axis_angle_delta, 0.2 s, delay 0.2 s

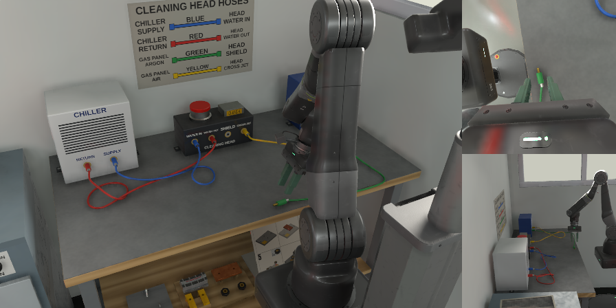R 356 -71 70, 3 37 -93, 100 -8 0, 34. Base. Camera -444 474 802, 76 -35 -54, -42 -91 0

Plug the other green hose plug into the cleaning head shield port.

position: 0.2 0.0 -1.9; rotation: 0.03 0.10 0.99 5.0
base: 0.0 0.0 0.0
